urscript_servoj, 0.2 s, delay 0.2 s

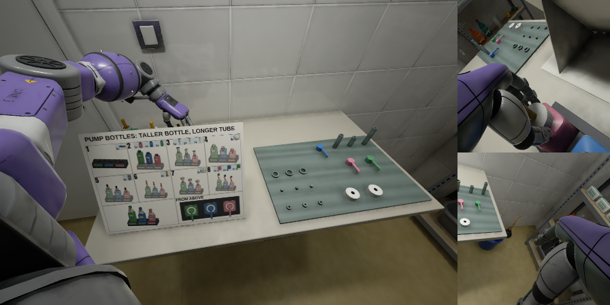R joints 95 84 -39 109 -96 89 -157, 439 -399 408, 0 0 -100, 100 0 0, 96, tips 15 -12 123, 21 106 124, 4 106 125, -13 107 122. L joints 104 71 -106 49 142 -76 -103, 444 514 126, 0 0 -100, -38 93 0, 33, tips 21 -23 124, 23 -71 125, 6 -71 125, -11 -43 56. Torso joints 467. Base. Head 37 46. Camera 134 49 556, 56 42 -72, 60 -80 0
servoj([1.6650, 1.4590, -0.6857, 1.9037, -1.6693, 1.5611, -2.7389]) # right
rq_move(0) # right
set_thumb([0.015, -0.012, 0.123]) # right
set_index([0.021, 0.106, 0.124]) # right
set_middle([0.004, 0.106, 0.125]) # right
set_ring([-0.013, 0.107, 0.122]) # right
servoj([1.8159, 1.2354, -1.8546, 0.8508, 2.4826, -1.3248, -1.8026]) # left
rq_move(167) # left
set_thumb([0.021, -0.023, 0.124]) # left
set_index([0.023, -0.071, 0.125]) # left
set_middle([0.006, -0.071, 0.125]) # left
set_ring([-0.011, -0.043, 0.056]) # left
set_torso([0.467])
set_base([0.000, 0.000, 0.0000])
set_head([0.6479, 0.7967])

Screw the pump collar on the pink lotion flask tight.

servoj([1.6644, 1.4589, -0.6862, 1.9020, -1.6691, 1.5600, -2.7402]) # right
servoj([1.8076, 1.2056, -1.8479, 0.8057, 2.4777, -1.3762, -1.8619]) # left
rq_move(207) # left
set_thumb([0.012, -0.059, 0.110]) # left
set_index([0.022, -0.053, 0.120]) # left
set_middle([0.006, -0.055, 0.119]) # left
